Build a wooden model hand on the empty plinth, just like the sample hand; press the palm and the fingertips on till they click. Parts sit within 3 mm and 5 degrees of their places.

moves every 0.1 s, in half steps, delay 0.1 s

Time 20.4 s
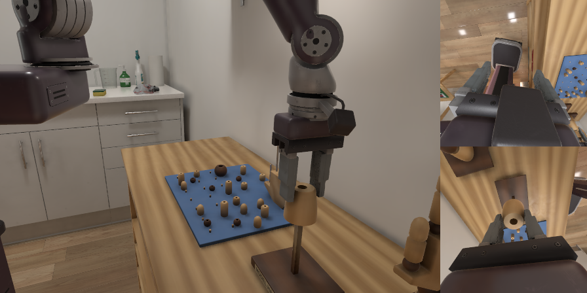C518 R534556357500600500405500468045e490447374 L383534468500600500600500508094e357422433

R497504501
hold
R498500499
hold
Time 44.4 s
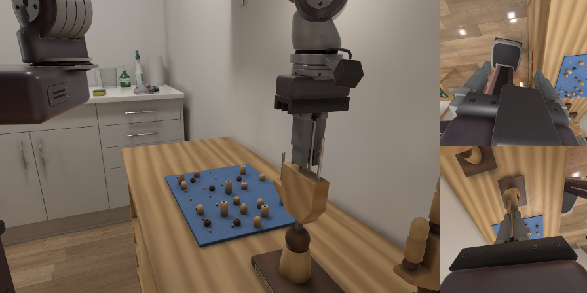C518 R534542357500600500405500468009e485439376 L383534468500600500600500508094e357422433

R498506499
R498508499
R499508502
R499508502
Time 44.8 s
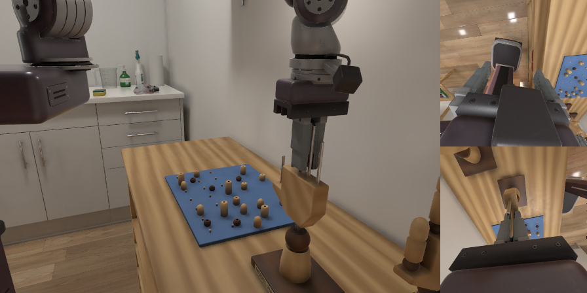C518 R534544357500600500405500468009e485440376 L383534468500600500600500508094e357422433

R499508502
R498508499
R498508499
R499508502
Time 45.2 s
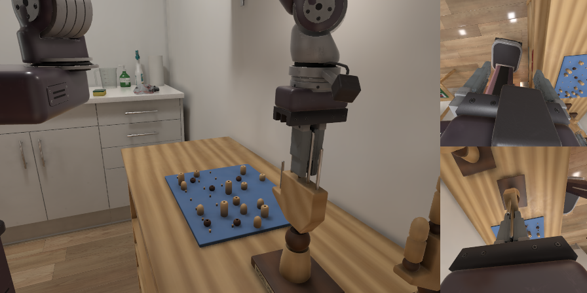C518 R534547357500600500405500468009e486442376 L383534468500600500600500508094e357422433

R499506502
R499506502e508502498 Le500500500
hold
R497504501
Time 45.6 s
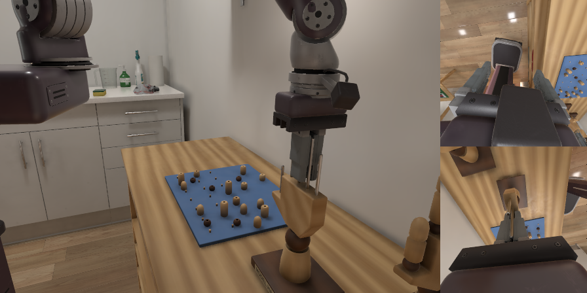C518 R534548357500600500405500468009e487443375 L383534468500600500600500508094e357422433

R499506502
R500496500
R500496500
hold
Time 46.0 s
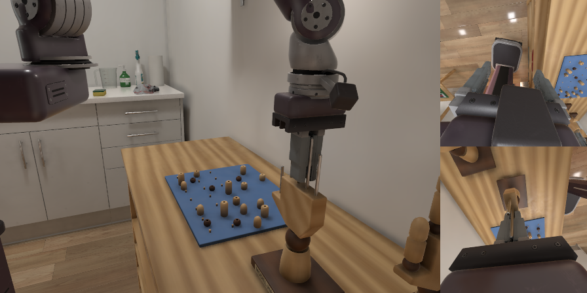C518 R534549358500600500405500468008e487443375 L383534468500600500600500508094e358422433

hold
hold
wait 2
R500494500
hold
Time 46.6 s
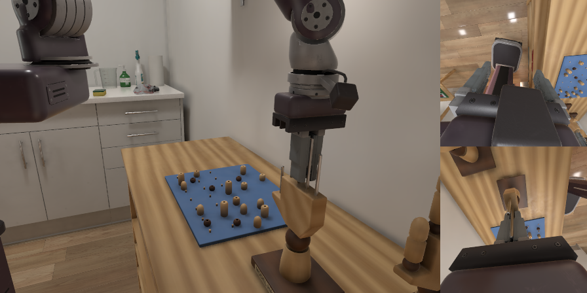C518 R534549358500600500405500468008e487442375 L383534468500600500600500508094e357422433

hold
R498496499500500500515
R498492499
R496474502
